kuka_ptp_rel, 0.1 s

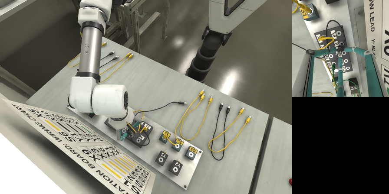R joints 101 30 -121 60 -69 72 -105, 671 -198 72, 0 0 -100, 63 -77 0, 31, tips 0 -22 199, 19 11 199, -19 11 200. Torso joints 394. Base. Camera 772 -46 688, -40 -22 -89, -45 89 -2

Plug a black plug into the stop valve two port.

PTP_REL {A1 -0.21, A2 0.00, A3 0.02, A4 -0.02, A5 -0.05, A6 -0.15, A7 -0.25}
GRIP(30.9)
